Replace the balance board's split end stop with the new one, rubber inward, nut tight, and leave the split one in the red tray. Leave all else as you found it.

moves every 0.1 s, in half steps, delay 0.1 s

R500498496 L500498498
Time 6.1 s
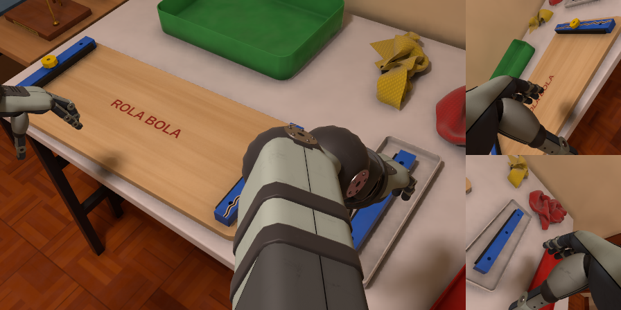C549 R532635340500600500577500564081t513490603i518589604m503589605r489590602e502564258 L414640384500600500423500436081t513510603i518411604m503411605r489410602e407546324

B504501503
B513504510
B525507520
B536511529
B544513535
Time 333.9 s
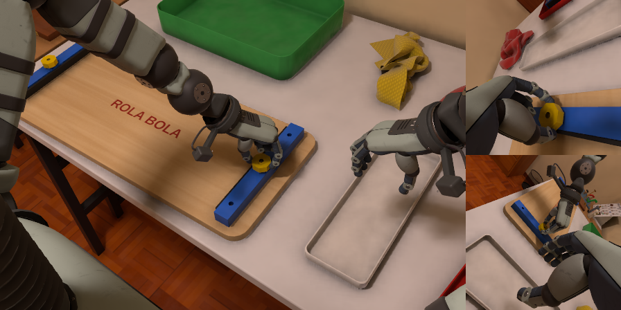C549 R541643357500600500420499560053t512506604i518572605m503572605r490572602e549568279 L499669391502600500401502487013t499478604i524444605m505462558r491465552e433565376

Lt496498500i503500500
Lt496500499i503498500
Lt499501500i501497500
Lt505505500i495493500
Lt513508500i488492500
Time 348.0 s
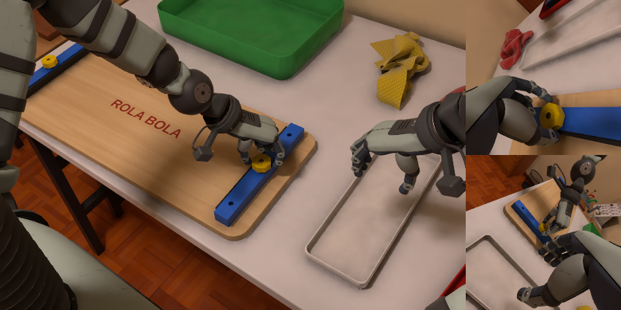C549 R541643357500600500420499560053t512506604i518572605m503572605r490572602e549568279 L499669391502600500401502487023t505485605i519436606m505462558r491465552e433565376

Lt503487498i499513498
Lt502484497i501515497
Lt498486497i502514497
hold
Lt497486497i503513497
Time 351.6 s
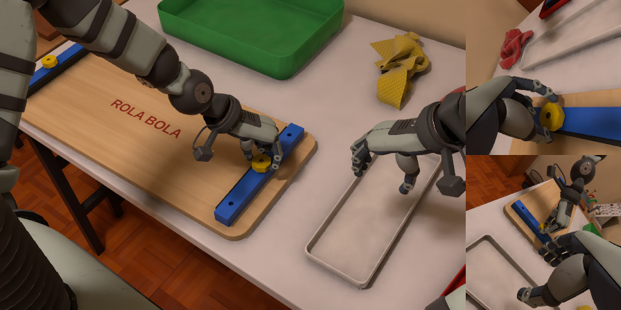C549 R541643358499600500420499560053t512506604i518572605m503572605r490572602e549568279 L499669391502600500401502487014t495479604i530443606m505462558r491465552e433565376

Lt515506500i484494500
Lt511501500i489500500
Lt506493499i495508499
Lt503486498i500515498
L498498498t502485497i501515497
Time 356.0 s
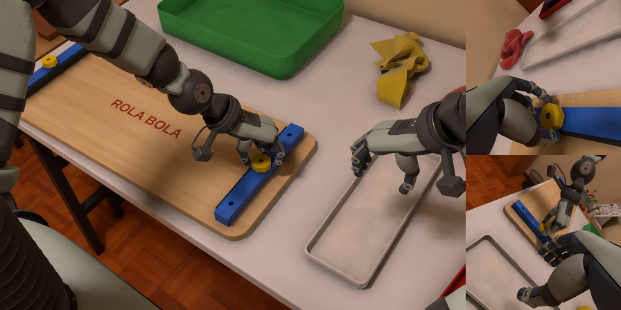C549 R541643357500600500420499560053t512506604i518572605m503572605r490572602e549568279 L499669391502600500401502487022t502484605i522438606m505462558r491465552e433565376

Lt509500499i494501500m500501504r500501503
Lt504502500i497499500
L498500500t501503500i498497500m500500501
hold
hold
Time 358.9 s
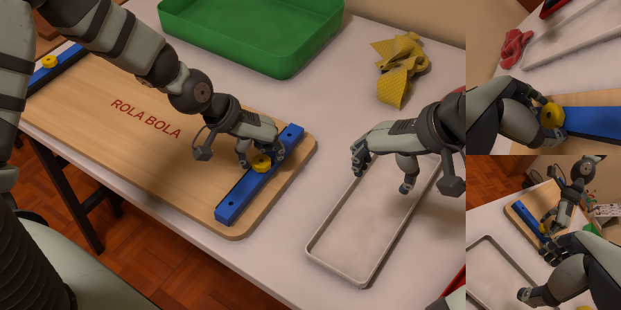C549 R541643357500600500420499560053t512506604i518572605m503572605r490572602e549568279 L499669391502600500401502487028t512489605i513432606m505463563r491467555e433565376

hold
Lt500497500i500502500
Lt500494500i500505500
Li500505500
Lt500494500i500505500
Lt500495500i500506500
Lt500500499i500506500
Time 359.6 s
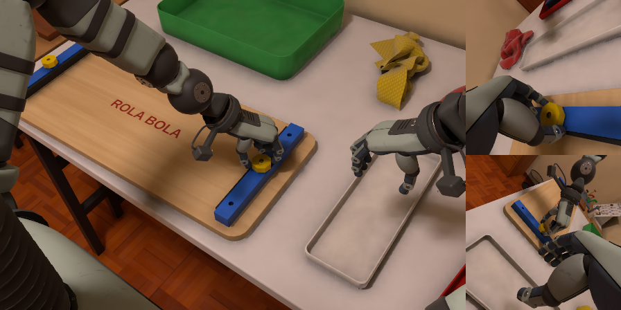C549 R541643357500600500420499560053t512506604i518572605m503572605r490572602e549568279 L499669391502600500401502487019t513483605i513438606m505463563r491467555e433565376

Lt500498499i500503499
Lt501493498i501507498m500500499r500500499
Lt501487497i501511497m500500497r500500497
Lt501485497i501513497
Lm500500497
Li502513497m500500497r500500498
Lr500500498
Lm500500497r500500498
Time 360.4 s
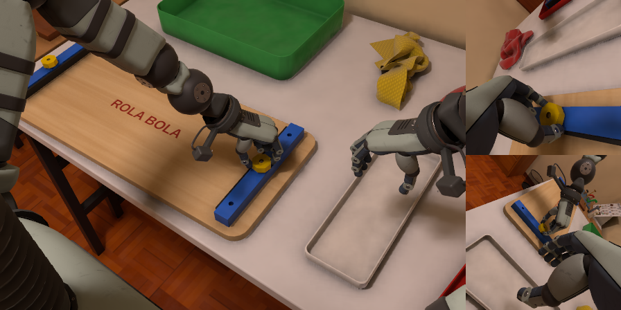C549 R541643357500600500420499560053t512506604i518572605m503572605r490572602e549568279 L499669391502600500401502487017t512481604i513440605m505463558r491466552e433565376

hold
Lm500500497r500500498
hold
hold
Lm500499498r500499498
hold
hold
hold
Lr500499499
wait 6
L500498498500508498500
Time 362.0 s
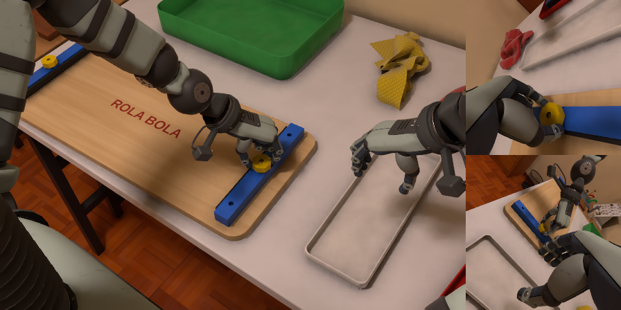C549 R541643357500600500420499560053t512506604i518572605m503572605r490572602e549568279 L499669391502600500401502487018t512481604i513440605m505462553r491465547e433565376

L500498498500520498500
L498498500500528500500
L498498498502530500500
L500498498502530500500
L498498498500530500500t497487497r500499500
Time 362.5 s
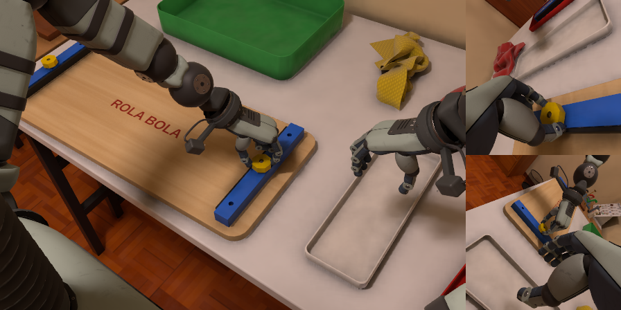C549 R541643358500600500420499560053t512506604i518572605m503572605r490572602e549568279 L499669391503600500400503505017t515481604i512440605m505462553r491465547e432567378

L498498498500526500500
L498500498500518500500
L498498498500498500500t493487497
hold
hold
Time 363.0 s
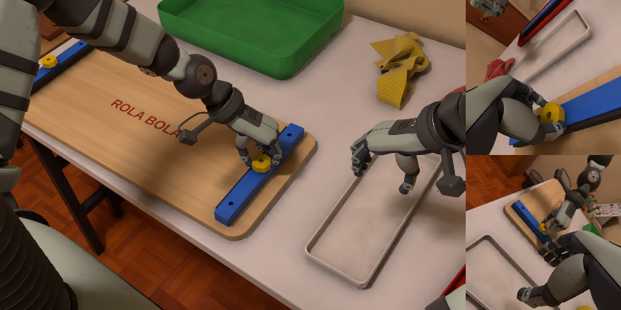C549 R541643357500600500420499560053t512506604i518572605m503572605r490572602e549568279 L499669391503600500402503521017t517481604i512440605m505462553r491464547e432568380

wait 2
L498498498500500500500t494490498i502511498
Lt497496499i501505499
Lt500501500i500500499
Li500499500
Lt500501500
Lt500501500i500499500
Lt500502500i500498500
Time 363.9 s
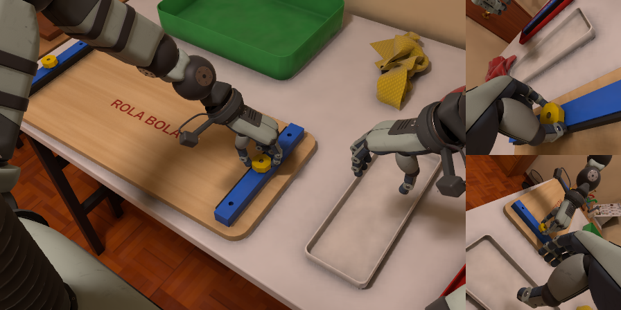C549 R541643357500600500420499560053t512506604i518572605m503572605r490572602e549568279 L499669391503600500402503520020t516483605i512438605m505462553r491464547e432568380

Lt499505500i500495500m500501502r500501502
Lt498504500i501496500m500501505r500502505
Li501498500r500502505
Lt498501500m500500505r500502505
Lt498501500m500500505r500501504
Lr500500503
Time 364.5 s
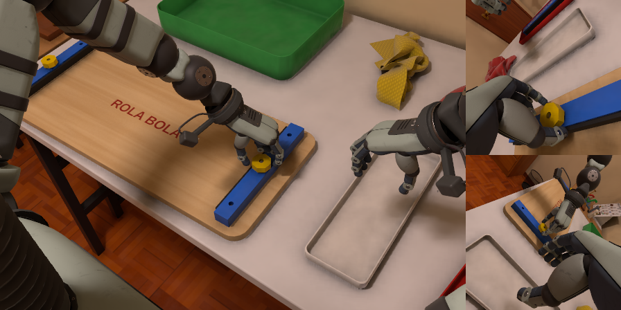C549 R541643357500600500420499560053t512506604i518572605m503572605r490572602e549568279 L499669391503600500402503520026t514487605i513434605m505463559r492466553e432568380

Lm500500503
Lr500500501
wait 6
L500500500500498500500
hold
L498498498500498500500
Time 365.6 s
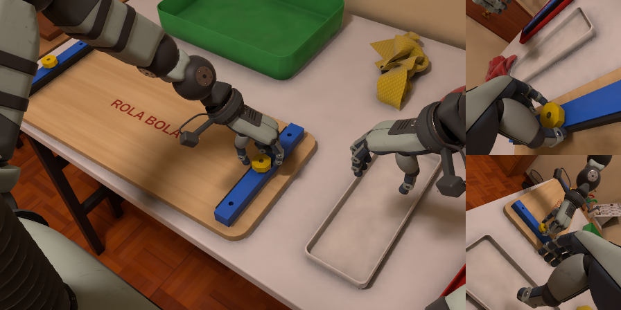C549 R541643357500600500420499560053t512506604i518572605m503572605r490572602e549568279 L499669391503600500402503519026t513487605i513434605m505463562r492466555e432568380

L498498498
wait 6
Lt500497500i500503500
Lt500495500i500505500
Lt500495500
Lt500495500i500504500
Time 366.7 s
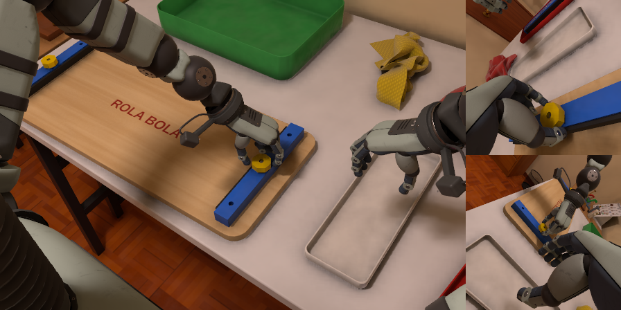C549 R541643357500600500420499560053t512506604i518572605m503572605r490572602e549568279 L499669391503600500402503518023t513485605i513436605m505463562r492466555e432568380

Lt500495500i500504500
Lt499500500i500504500
Lt500496499
Lt500491498i501508499m500500498r500499498
Lt501486497i502512497m500500497r500500497
hold
Lt501486497i502513497m500500497r500500498
Li501513497m500500497r500500498
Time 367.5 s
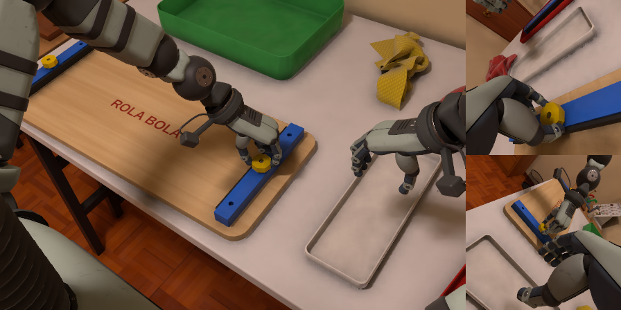C549 R541643357500600500420499560053t512506604i518572605m503572605r490572602e549568279 L499669391503600500402503518017t513481605i513440605m505463560r492466552e432568380

Lr500500498
Lm500500497r500500498
hold
Lm500500498r500499498
Lm500500498r500499498
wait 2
Lm500499499r500499499
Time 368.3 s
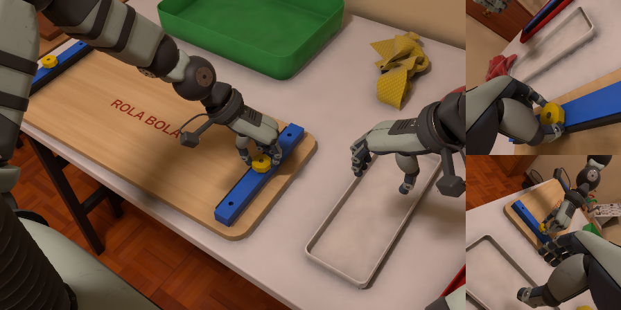C549 R541643357500600500420499560053t512506604i518572605m503572605r490572602e549568279 L499669391503600500402503518017t513481605i512440605m505463554r491465548e432568380

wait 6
L498498498500502500500
L498498498500512500500
L498498498502518500500
L498498498502520500500
L498498498500522500500
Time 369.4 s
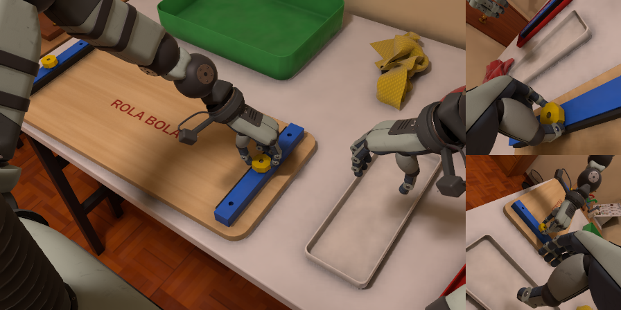C549 R541643357500600500420499560053t512506604i518572605m503572605r490572602e549568279 L499669391502600500403502525017t514481605i512440605m505462553r491464547e432569380

L498500498500522500500
L498500498500520498500t497487497
L498498496500514500500
L498498498500494500500
Lt494487497
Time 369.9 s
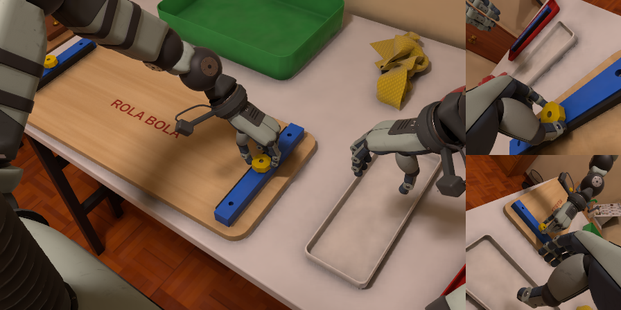C549 R541643358500600500420499560053t512506604i518572605m503572605r490572602e549568279 L499669391503600500409502542017t517480605i512440605m505462553r491464547e433571381

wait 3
Lt496492498i502509498
Lt499499500i500501500
Lt500501500i500499500
hold
Lt499501500i500499500
Lt499501500
Lt499504500i500496500
Lt498506500i501496500m500501504r500501503
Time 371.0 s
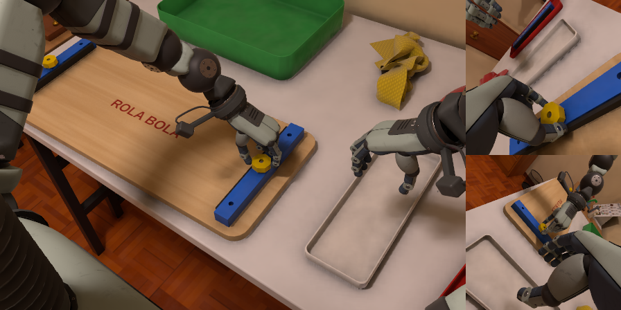C549 R541643357500600500420499560053t512506604i518572605m503572605r490572602e549568279 L499669391503600500407503538020t516483605i512437605m505462553r491464547e433570381

Lt498505500m500500505r500502505
Lt498502500i501499500m500500505r500502506
Lt498500500m500500505r500501505
Li500501500m500501504
Lm500501503r500500502
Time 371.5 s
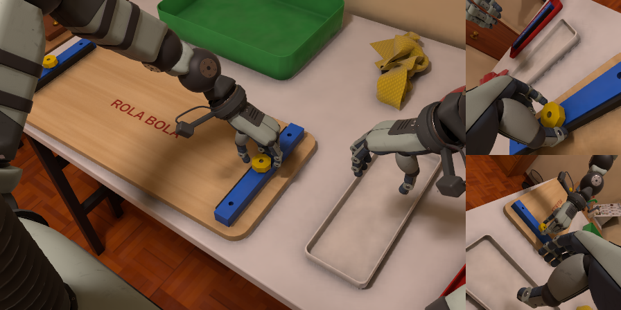C549 R541643357500600500420499560053t512506604i518572605m503572605r490572602e549568279 L499669391503600500407503538027t514488605i513433605m505463559r492466553e433570381

Lm500500502
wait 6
Lt499497500i500503500
Lt499494500i500505500
Li500505500
Lt500495500i500506500
